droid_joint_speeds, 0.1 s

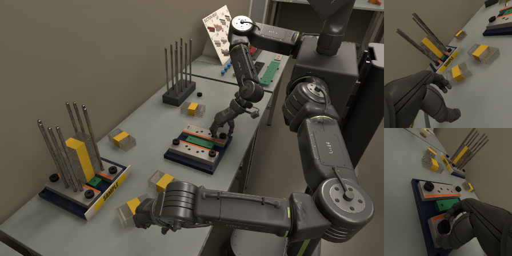R joints 101 -1 -114 125 46 -70 107, 321 118 55, -1 -2 -100, 83 56 -1, 39, tips 12 13 105, 20 65 105, 5 65 106, -8 34 56, -18 33 50. L joints 108 115 -106 96 102 -59 -34, 338 586 102, 0 0 -100, -98 20 0, 43, tips 13 -11 104, 20 -67 105, 5 -67 105, -8 -34 55, -18 -32 50. Torso joints 716. Base. Camera 103 882 691, 33 -72 -61, -91 -42 1

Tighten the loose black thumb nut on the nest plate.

[0.32, 0.28, -0.26, -0.22, 0.42, 1.71, -1.87, 0.52, 0.000, 0.000, 0.000, 0.000, 0.000, 0.000, 0.000, 0.000, 0.000, 0.000, 0.000, 0.000, 0.000, 0.000, 0.000, 0.00, 0.00, 0.04, 0.00, 0.00, -0.03, 0.02, 0.47, 0.000, 0.000, 0.000, 0.000, 0.000, 0.000, 0.000, 0.000, 0.000, 0.000, 0.000, 0.000, 0.000, 0.000, 0.000, -0.012, 0.000, 0.000, 0.00]
